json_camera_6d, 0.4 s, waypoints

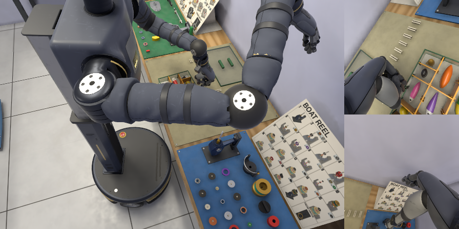R 350 -213 710, -3 53 85, 100 1 2, 96, tips 15 -12 123, 21 106 124, 4 106 125, -13 107 122, -28 104 102. L 142 -141 1176, -34 53 78, -93 -31 -20, 0, tips 21 -44 80, 17 -48 125, 6 -43 75, -10 -40 67, -22 -39 60. Base. Camera 1764, 3 -53 -85
{"right": {"position": [0.350, -0.213, 0.710], "rotation": [-0.003, -0.849, 0.528, 1.000, 0.012, 0.024], "gripper": 0.096, "thumb": [0.015, -0.012, 0.123], "index": [0.021, 0.106, 0.124], "middle": [0.004, 0.106, 0.125], "ring": [-0.013, 0.107, 0.122], "little": [-0.028, 0.104, 0.102]}, "left": {"position": [0.142, -0.141, 1.176], "rotation": [-0.140, 0.790, -0.597, -0.929, -0.314, -0.198], "gripper": 0.000, "thumb": [0.021, -0.044, 0.080], "index": [0.017, -0.048, 0.125], "middle": [0.006, -0.043, 0.075], "ring": [-0.010, -0.040, 0.067], "little": [-0.022, -0.039, 0.060]}, "base": [0.000, 0.000, 0.000]}

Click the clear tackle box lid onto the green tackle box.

{"right": {"position": [0.349, -0.213, 0.710], "rotation": [-0.003, -0.849, 0.528, 1.000, 0.011, 0.024], "gripper": 0.096, "thumb": [0.015, -0.012, 0.123], "index": [0.021, 0.106, 0.124], "middle": [0.004, 0.106, 0.125], "ring": [-0.013, 0.107, 0.122], "little": [-0.028, 0.104, 0.102]}, "left": {"position": [0.146, -0.107, 1.165], "rotation": [-0.156, 0.814, -0.559, -0.988, -0.138, 0.073], "gripper": 0.000, "thumb": [0.021, -0.044, 0.080], "index": [0.017, -0.048, 0.124], "middle": [0.006, -0.043, 0.074], "ring": [-0.010, -0.040, 0.067], "little": [-0.022, -0.039, 0.060]}, "base": [0.000, 0.000, 0.000]}
